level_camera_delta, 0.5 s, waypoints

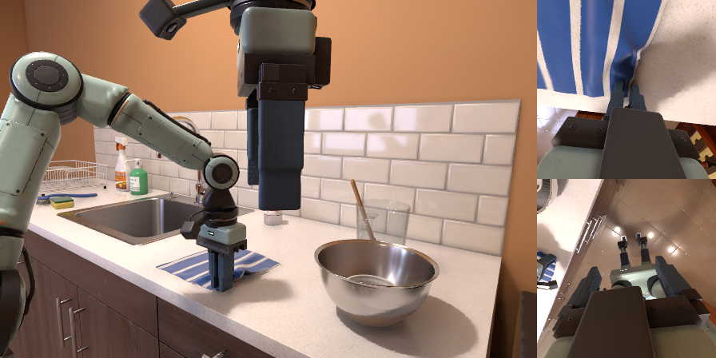R 1 44 276, 0 100 0, 14 0 -99, 94. L -91 303 620, 0 100 0, 78 0 -63, 14. Camera 317, 0 15 99, 100 -1 0

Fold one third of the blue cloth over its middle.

R500500501 L491503507500500500493
